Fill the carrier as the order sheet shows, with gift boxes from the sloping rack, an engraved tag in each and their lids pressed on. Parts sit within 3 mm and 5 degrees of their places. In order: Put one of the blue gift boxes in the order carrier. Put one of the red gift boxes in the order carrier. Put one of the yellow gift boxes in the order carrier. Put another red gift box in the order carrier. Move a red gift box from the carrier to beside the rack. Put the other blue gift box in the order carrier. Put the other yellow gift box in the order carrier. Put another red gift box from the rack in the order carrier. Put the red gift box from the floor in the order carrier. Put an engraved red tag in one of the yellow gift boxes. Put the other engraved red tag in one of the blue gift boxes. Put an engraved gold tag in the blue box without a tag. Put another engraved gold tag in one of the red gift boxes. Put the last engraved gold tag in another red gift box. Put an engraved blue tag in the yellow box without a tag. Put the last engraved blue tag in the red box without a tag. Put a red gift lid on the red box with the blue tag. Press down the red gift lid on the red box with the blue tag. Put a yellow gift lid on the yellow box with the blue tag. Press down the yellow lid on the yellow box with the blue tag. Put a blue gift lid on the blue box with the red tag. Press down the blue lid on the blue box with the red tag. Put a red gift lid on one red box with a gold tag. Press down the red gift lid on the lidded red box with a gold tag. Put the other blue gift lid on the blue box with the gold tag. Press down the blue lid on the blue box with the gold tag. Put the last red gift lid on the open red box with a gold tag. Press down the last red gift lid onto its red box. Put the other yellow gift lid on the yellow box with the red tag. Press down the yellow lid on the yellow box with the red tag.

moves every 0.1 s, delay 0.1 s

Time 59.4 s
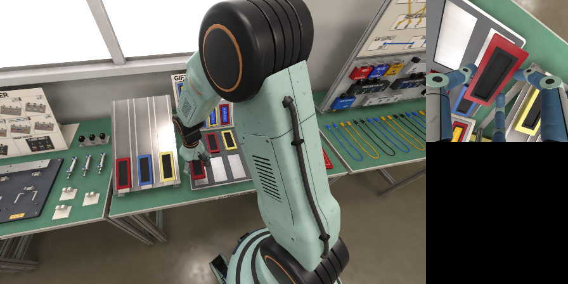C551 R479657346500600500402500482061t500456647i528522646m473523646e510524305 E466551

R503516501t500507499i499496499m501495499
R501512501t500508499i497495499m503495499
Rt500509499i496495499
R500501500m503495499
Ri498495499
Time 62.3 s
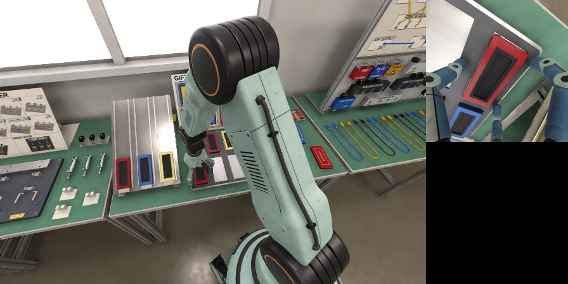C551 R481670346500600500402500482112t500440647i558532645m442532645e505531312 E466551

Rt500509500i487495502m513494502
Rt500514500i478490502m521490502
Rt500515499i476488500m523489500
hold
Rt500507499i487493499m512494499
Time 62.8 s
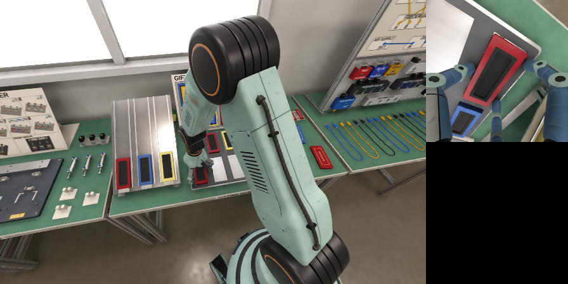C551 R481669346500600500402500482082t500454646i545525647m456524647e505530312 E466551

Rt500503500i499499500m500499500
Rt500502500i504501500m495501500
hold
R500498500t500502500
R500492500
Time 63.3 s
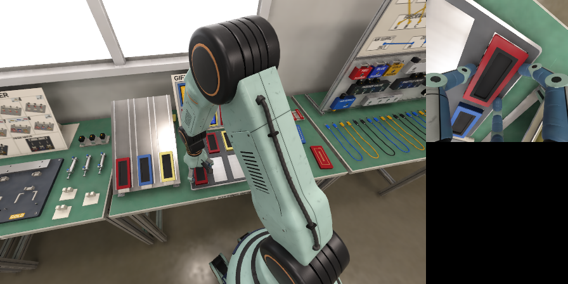C551 R481669346500600500402500482076t500455646i540524646m460524646e505530312 E466551

R499483500
R499476500
R498472499
R496472498502500500500
R490470495507500501500
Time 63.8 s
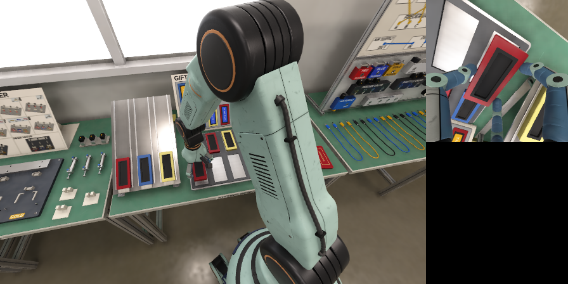C551 R480658346500600501402500482079t500456646i542525646m458525646e509525306 E466551

R483470492511500502500
R471475490513500503500
R460482490512500502500
R454490490509500502500
R453496490508500502500
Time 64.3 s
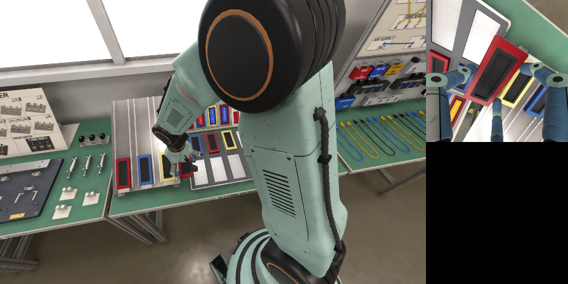C551 R465645342497598521402501482079t500456646i542525646m458525646e511517293 E466551

R453499490507500501500
R452498490507500502500
R453499491506500502500
R455500491506500502500
R460502493506500502500
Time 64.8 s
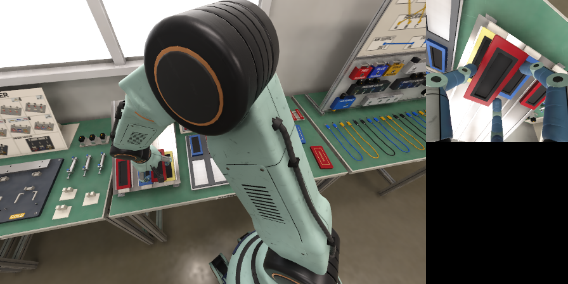C551 R439644337495594533402501482079t500456646i542525646m458525646e499522290 E466551

R466504496506500502500
R475510500504499501500
R484516503
R492519506
R497519508
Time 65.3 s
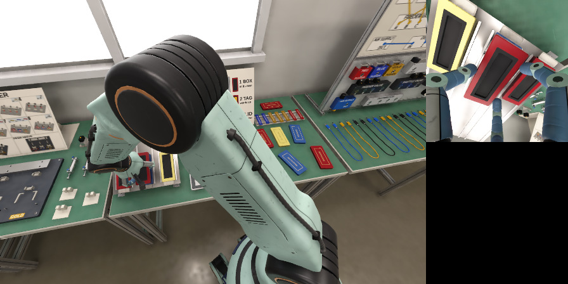C551 R425649337493592540402501482079t500456646i542524646m457524646e487529290 E466551

R499516507t500492500i502501500m498501500
R500512505t500487500i506504500m494504500
R500509503
R500507502
R500504502
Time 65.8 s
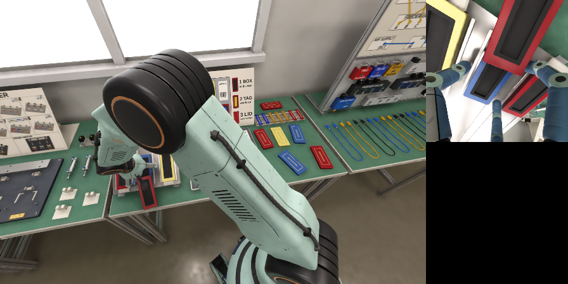C551 R424656340493592540402500481092t500446646i547527646m453527646e483534293 E466551

R500502501
hold
hold
hold
hold
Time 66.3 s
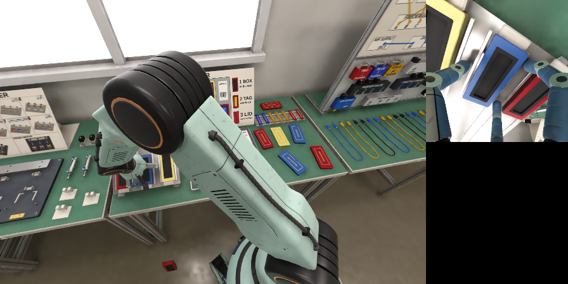C551 R424657340493592540402500481096t500444646i548528646m452528646e482535294 E466551

hold
hold
hold
hold
hold
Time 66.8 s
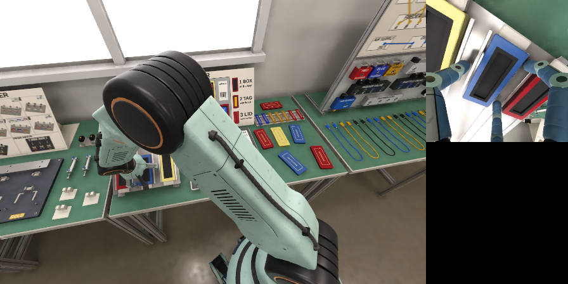C551 R424657340493592540402500481096t500444646i548528646m452528646e482535294 E466551

hold
hold
hold
hold
hold
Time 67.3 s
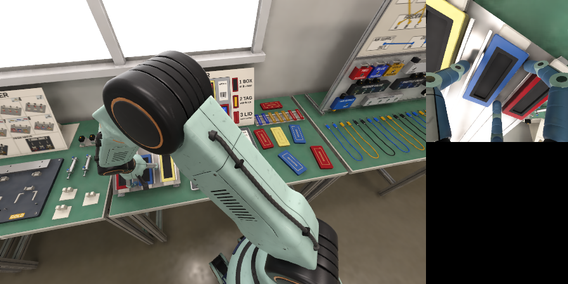C551 R424657340493592540402500481096t500444646i548528646m452528646e482535294 E466551

hold
hold
R500500501
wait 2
Rt500507500i494497500m506497500
Rt500513500i489494500m511494500
Rt500513500i489494500m511494500
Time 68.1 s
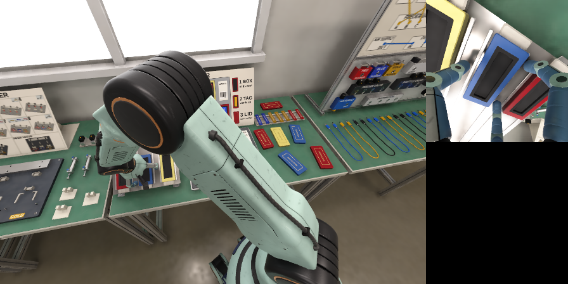C551 R424657340493592540402500481093t500445646i547527646m452527646e483535294 E466551

Rt500503500i498498500m501499500
Rt500500499i498497500m503497500
Rt500505499i493493499m508493499
Rt500511498i485489497m515489497
Rm514489497
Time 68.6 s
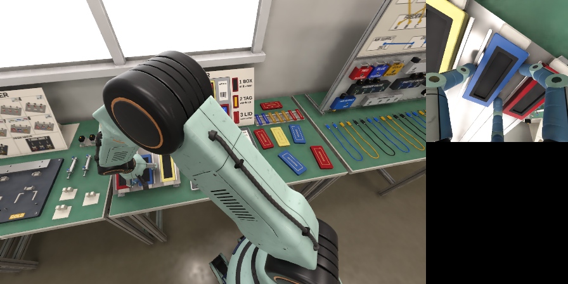C551 R424657340493592540402500481077t500454646i539525647m461525646e483535294 E466551

Rt500516497i485487496m514487496
Rt500517498i488489497m512489497
Rt500519497i491490497m509491498
Rt500517497i496491498m505492498
Rt500514497i500492499m500492499
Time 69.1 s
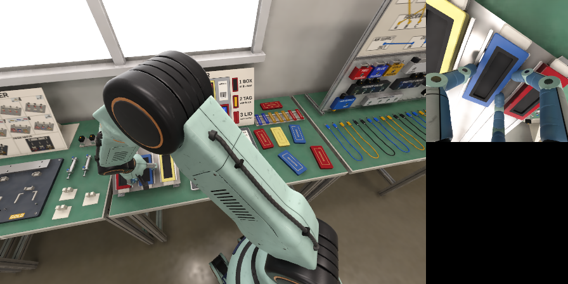C551 R424657340493592540402500481056t500456646i525521645m475520645e483535294 E466551

Rt500511498i503493500m497493500
Rt500510499i505493501m495494501
Rt500509499i505494501m494495501
Rt500509499i505494501
Rt500509499
Rt500510499i502493500m498494500
Rt500511498i500492499m501493499
Rt500512498
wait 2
R500500500i498495499m503495499
R501499499
R501497499
R500496498
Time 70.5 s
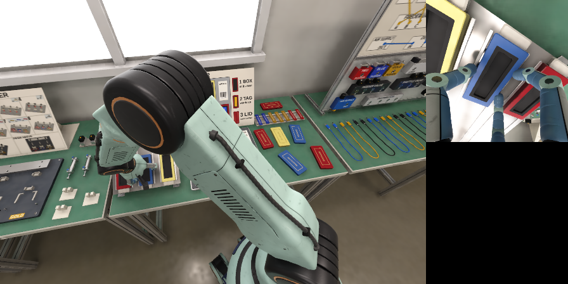C551 R424657340493592540402500481060t500455647i528521646m471521646e483535294 E466551

R500495498t500510498i499494499m501495499
R501496499i500494499
R501498499i500495499m500495499
R500499500t500509499
Rt500510498i499494499m502494499
